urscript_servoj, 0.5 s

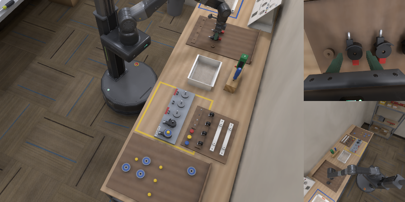R joints -50 64 53 0 63 34, 533 470 835, 0 0 -100, -28 96 0, 61. Torso joints 455. Base. Camera 1027 -906 2189, -32 39 -86, 77 64 0
servoj([-0.8804, 1.1149, 0.9324, -0.0024, 1.0929, 0.5934])
rq_move(114)
set_torso([0.455])
set_base([0.000, 0.000, 0.0000])

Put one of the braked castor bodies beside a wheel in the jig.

servoj([-0.8790, 1.1515, 0.9271, -0.0024, 1.0620, 0.5981])
